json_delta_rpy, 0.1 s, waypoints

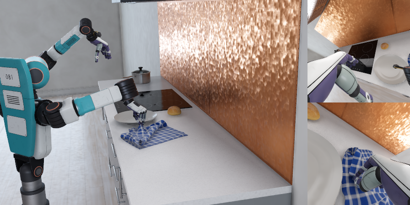R 560 -299 950, 0 0 -100, 31 -95 0, 0, tips 15 43 120, 17 57 121, 7 33 70, -8 29 65, -17 31 57. L 560 -54 1314, 0 0 -100, -100 0 0, 93, tips 15 10 122, 21 -103 119, 4 -105 123, -13 -106 119, -28 -102 98. Camera -1073 -1523 1615, 80 55 -26, 56 -83 -5

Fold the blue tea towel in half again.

{"right": {"position": {"x": -6.6, "y": 2.1, "z": -4.9}, "rotation": {"roll": -0.6, "pitch": 0.0, "yaw": -1.3}, "thumb": {"thumb_x": 4.2, "thumb_y": 26.1, "thumb_z": -14.3}, "index": {"index_x": 6.0, "index_y": -30.0, "index_z": -14.0}, "middle": {"middle_x": 0.0, "middle_y": 0.1, "middle_z": -0.3}, "ring": {"ring_x": -0.2, "ring_y": 0.1, "ring_z": -0.7}, "little": {"little_x": 0.7, "little_y": 0.1, "little_z": 0.7}}, "left": {"position": {"x": 0.7, "y": -0.7, "z": 0.3}}}
